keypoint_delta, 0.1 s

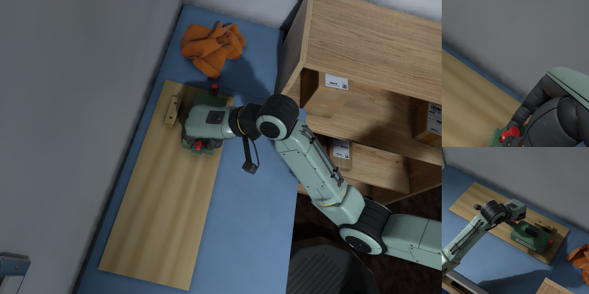R 45 731 325, -6 100 7, -95 -8 29, 1, tips 18 40 148, 22 66 150, 8 54 76, -13 51 67. Camera 1684, 13 91 40, 99 -14 0

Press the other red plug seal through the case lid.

R500504500496500501505500499t503514496i502485495m500500501r500499500
